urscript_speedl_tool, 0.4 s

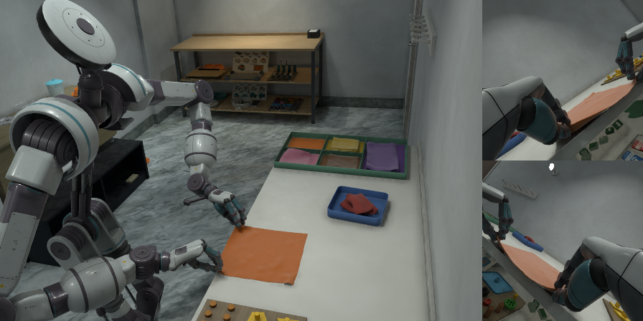R -159 993 1180, 68 72 14, 71 -69 12, 1, tips 24 39 154, 30 59 154, 6 61 153. L -84 990 1415, 51 71 -48, -53 70 48, 0, tips 22 -48 154, 31 -65 156, 6 -61 154. Base. Camera 1024, -3 45 89, 100 7 0

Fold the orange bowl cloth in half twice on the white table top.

speedl(in_tool([-0.008, 0.035, -0.007, 0.10, 0.05, 0.03]), a=5) # right
rq_move(255) # right
set_thumb([0.000, 0.000, 0.000]) # right
set_index([-0.002, -0.002, -0.002]) # right
set_middle([0.000, 0.000, 0.000]) # right
speedl(in_tool([-0.009, -0.035, -0.008, -0.11, 0.05, -0.04]), a=5) # left
rq_move(254) # left
set_thumb([0.000, 0.000, 0.000]) # left
set_index([0.000, 0.000, 0.000]) # left
set_middle([0.000, 0.000, 0.000]) # left
set_base([0.000, 0.000, 0.000])
